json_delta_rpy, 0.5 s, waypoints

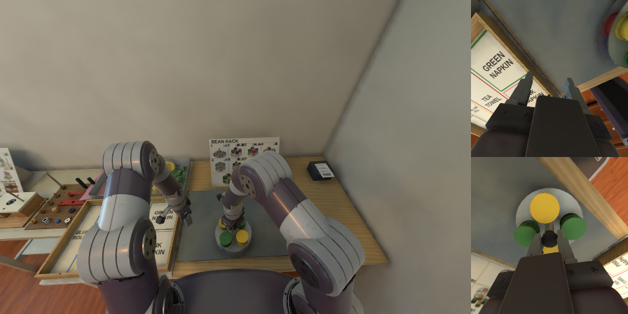R 349 -1 130, 0 0 -100, -77 64 0, 31. L 393 225 133, 0 0 -100, -69 -73 0, 64. Base. Camera 25 -2 864, 72 -2 -69, -3 -100 0

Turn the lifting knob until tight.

{"right": {"position": {"x": -0.9, "y": 1.8, "z": -3.8}, "rotation": {"roll": 0.0, "pitch": 0.1, "yaw": 0.0}, "grip": 0.47}, "left": {"position": {"x": 0.2, "y": 0.9, "z": -0.3}}, "base": {"forward": 0.2, "left": 0.0, "turn_left": 0.0}}
